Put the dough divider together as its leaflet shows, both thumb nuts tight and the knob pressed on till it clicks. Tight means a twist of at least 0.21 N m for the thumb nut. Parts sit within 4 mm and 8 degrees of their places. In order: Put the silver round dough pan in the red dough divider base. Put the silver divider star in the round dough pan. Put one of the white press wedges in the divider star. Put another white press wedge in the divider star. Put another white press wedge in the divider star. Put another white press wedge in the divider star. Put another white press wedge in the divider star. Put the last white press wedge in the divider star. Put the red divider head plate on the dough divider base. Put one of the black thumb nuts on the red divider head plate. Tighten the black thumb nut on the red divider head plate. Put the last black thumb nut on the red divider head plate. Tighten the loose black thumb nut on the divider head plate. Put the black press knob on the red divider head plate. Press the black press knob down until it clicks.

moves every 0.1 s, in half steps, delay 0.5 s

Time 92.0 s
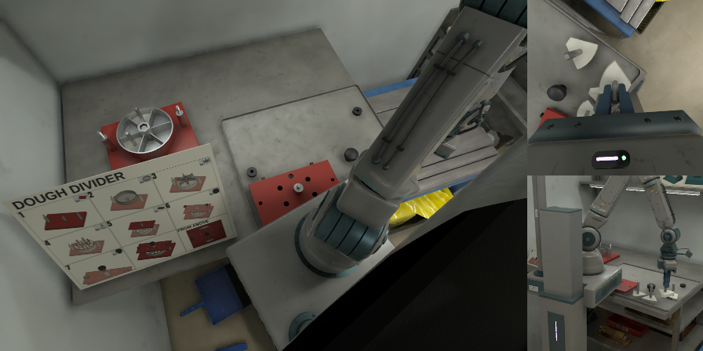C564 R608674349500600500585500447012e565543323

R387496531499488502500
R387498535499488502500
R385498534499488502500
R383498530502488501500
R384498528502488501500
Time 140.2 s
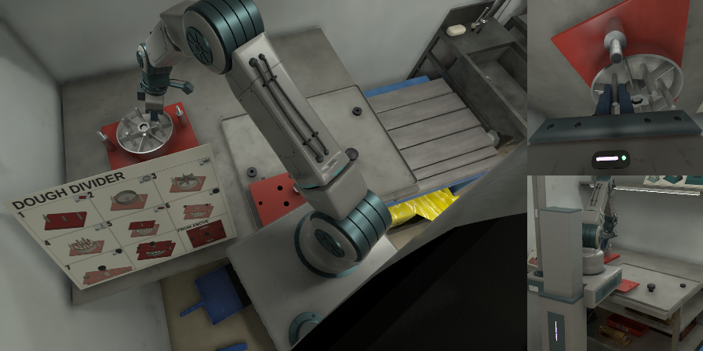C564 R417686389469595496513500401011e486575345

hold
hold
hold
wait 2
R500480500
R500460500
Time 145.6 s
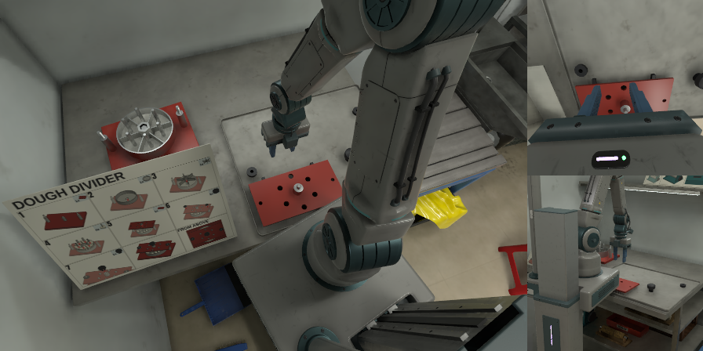C564 R517676350500600500595500532048e539540313

hold
hold
hold
hold
hold
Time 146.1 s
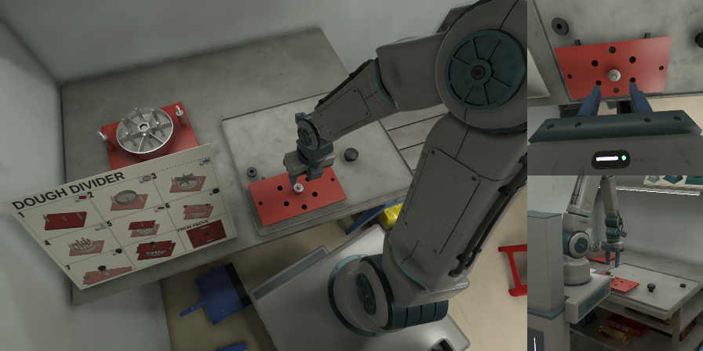C564 R529676330500600501595500532048e550540294

R498512499
R498526499
R497544500
R496552502500498500497
R497552500
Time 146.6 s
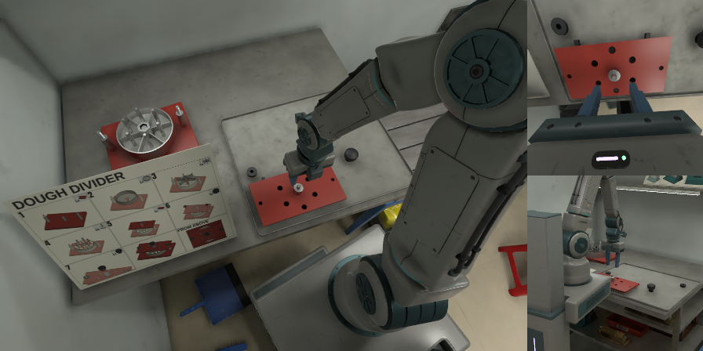C564 R529676331500600501595500532048e550540294

R498546499
R498538499
R500534500
R500530500
R502526501
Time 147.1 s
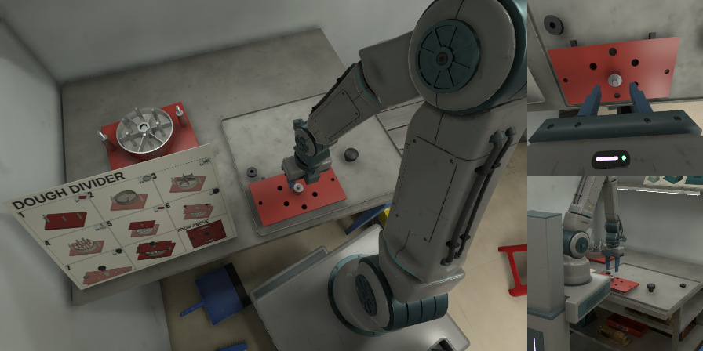C564 R528684331500600500595500532044e547543302

R502518501
R502512501
hold
hold
R500500500
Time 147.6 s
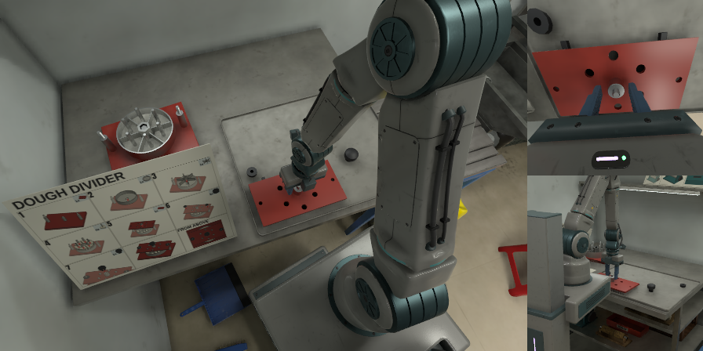C564 R528694331500600500594500533045e541550311

hold
hold
R500500500500500500460
R500500500500500500460
R500500500500500500467
hold
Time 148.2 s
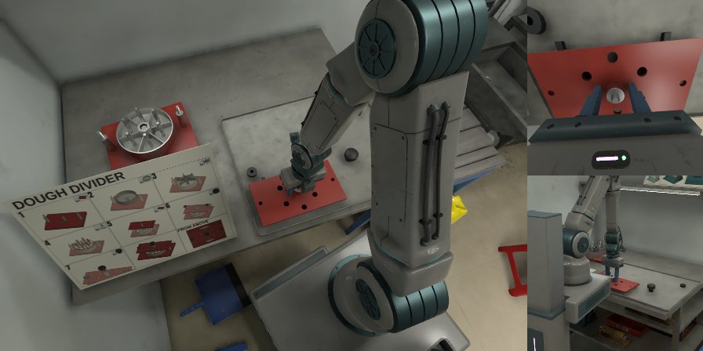C564 R528697331500600501594500533045e539552314

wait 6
R501496498
R501490498
R500482500
R500474500
R500466500
R500458500
R499450504
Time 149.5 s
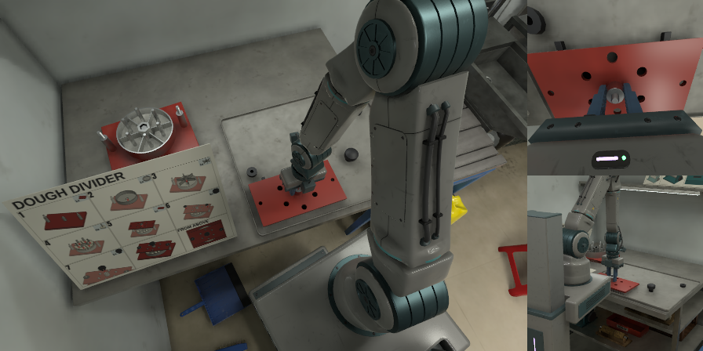C564 R528697331500600501594500533028e539552314

R500448507
R499446512
R498444513
R499444512
R498448509
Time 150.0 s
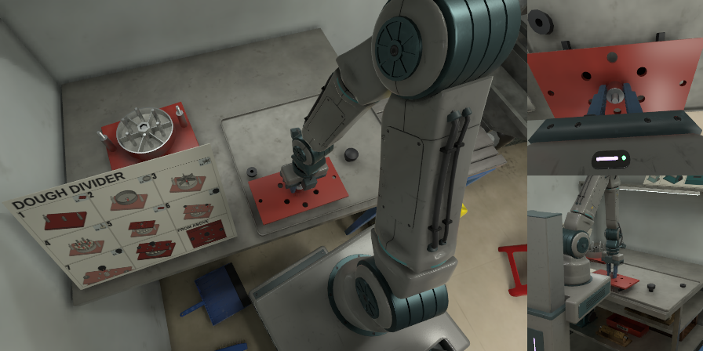C564 R528689331500600501595500533028e544546306

R497454508
R498462506
R499470502
R500478500
hold
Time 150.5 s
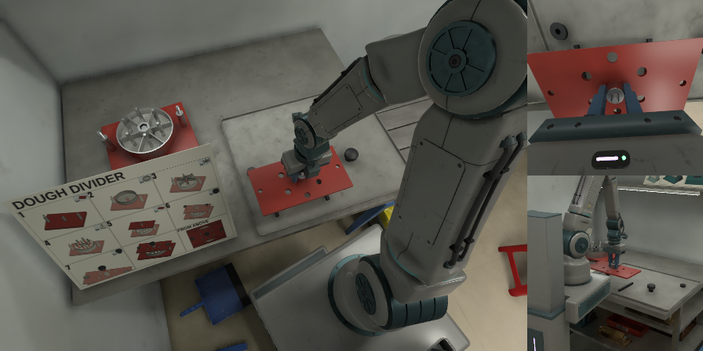C564 R528676334500600500594500533028e550540295

R502494501
hold
hold
hold
B504500499
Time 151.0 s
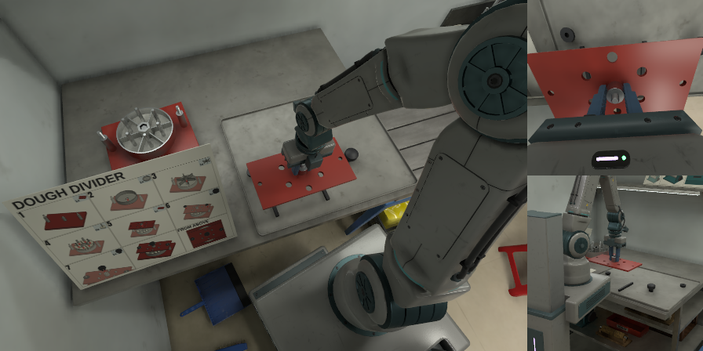C564 R527670334500600501594500533028e551538290

B516500499
B532500500
B547500501
B554500501
B555500500
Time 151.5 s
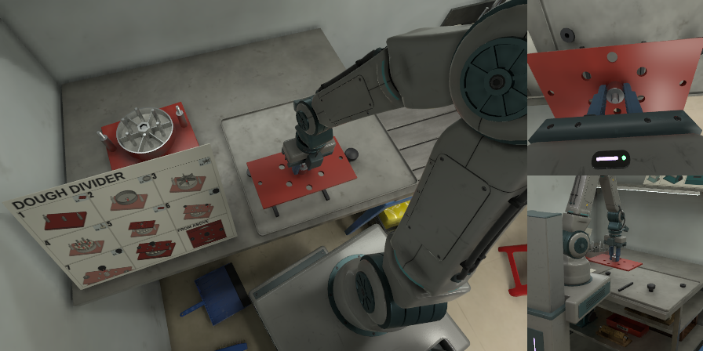C564 R528669335500600501595500533028e551538290

B548500500
B535500500
B518500500
hold
hold
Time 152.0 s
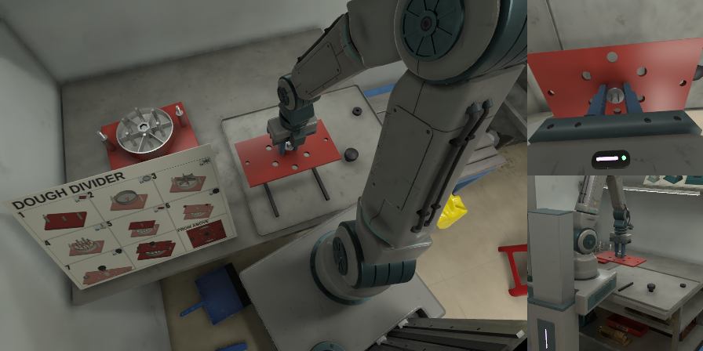C564 R518669352500600501595500533028e543538305

hold
hold
hold
hold
hold
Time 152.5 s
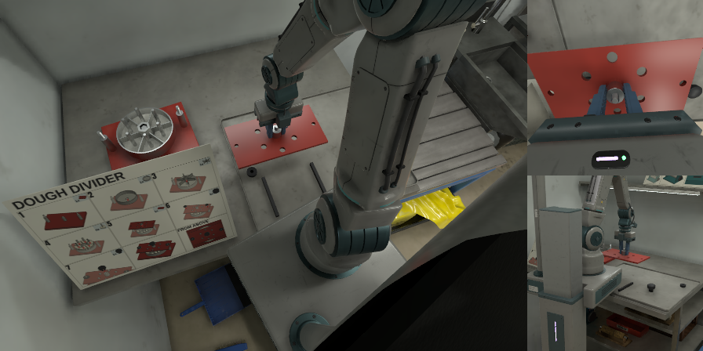C564 R512669362500600501595500533028e535538318

hold
R489494514
R477492531
R460490550500498500500
R449488559
R445488564
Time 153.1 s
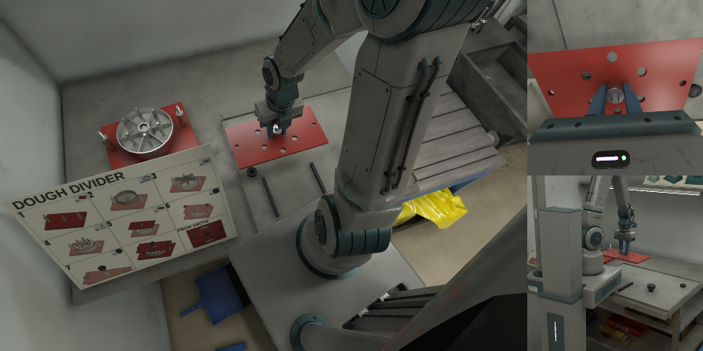C564 R512669362500600501595500533028e536538318

R446490562502498501500
R449490559
R444488556500498500500
R436488550500498500500
R425490544
